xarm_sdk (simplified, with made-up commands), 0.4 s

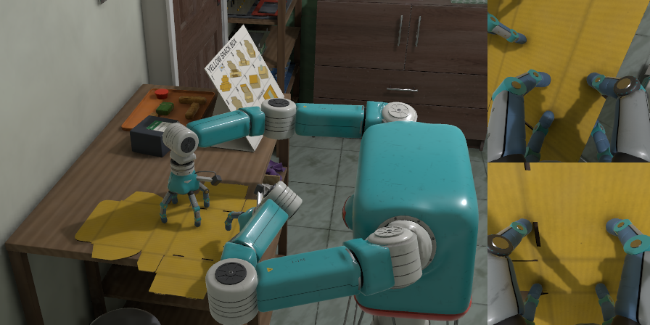R 579 -37 14, 0 0 -100, 70 71 0, 110, tips 0 -62 123, 62 0 123, 0 62 123, -62 0 123. L 414 61 18, 54 -30 -79, -48 -88 0, 60, tips 0 37 123, 37 0 123, 0 -36 123, -37 0 123. Base. Camera 121 1248 953, 20 -84 -51, -98 -22 -2
right.set_servo_cartesian([579.1, -36.6, 13.9, 179.7, 0.1, 135.2])
right.set_gripper_position(741)
right.move_thumb(0.0, -61.5, 123.1)
right.move_index(62.0, 0.0, 122.7)
right.move_middle(0.0, 61.7, 123.1)
right.move_ring(-61.6, 0.0, 122.8)
left.set_servo_cartesian([414.1, 61.0, 18.3, -180.0, -38.0, -28.9])
left.set_gripper_position(403)
left.move_thumb(0.0, 36.9, 123.2)
left.move_index(36.8, 0.0, 123.3)
left.move_middle(0.0, -36.2, 123.1)
left.move_ring(-37.3, 0.0, 123.5)
base.move(0.0, 0.0, 0.0)

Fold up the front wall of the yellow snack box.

right.set_servo_cartesian([578.7, -36.6, 0.2, 179.8, 0.5, 135.2])
right.set_gripper_position(743)
right.move_thumb(0.0, -60.6, 123.3)
right.move_index(61.1, 0.0, 123.6)
right.move_middle(0.0, 62.2, 123.3)
right.move_ring(-61.7, 0.0, 123.0)
left.set_servo_cartesian([430.4, 60.6, 58.4, -180.2, -38.1, -28.9])
left.set_gripper_position(406)
left.move_thumb(0.0, 36.4, 123.4)
left.move_index(37.1, 0.0, 123.6)
left.move_middle(0.0, -37.1, 123.6)
left.move_ring(-36.2, 0.0, 122.8)
base.move(0.1, 0.0, 0.0)
